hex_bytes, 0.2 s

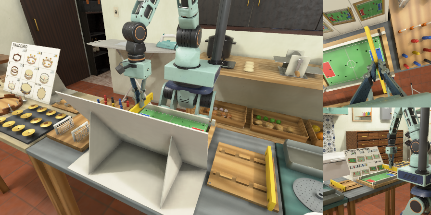R -91 367 671, 1 100 0, -91 1 42, 9. Base. Camera 1296, 1 50 86, 100 -1 0

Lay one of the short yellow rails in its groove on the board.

7FD932830800800800FF8800800800
